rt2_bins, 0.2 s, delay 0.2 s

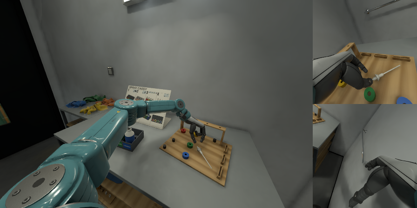R 333 -413 311, 0 0 -100, 100 0 0, 96, tips 15 -12 123, 21 106 124, 4 106 125. L 635 334 60, -17 -33 -93, -90 44 0, 11, tips 15 -28 124, 15 -66 125, 7 -43 74. Base. Head 55 21. Camera 178 76 452, 53 77 -35, 82 -57 0

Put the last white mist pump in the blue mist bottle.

0 128 128 128 128 128 128 0 128 128 128 128 128 128 128 128 128 126 124 118 128 128 128 225 128 128 128 128 128 128 128 128 128 128 128 128 128 128
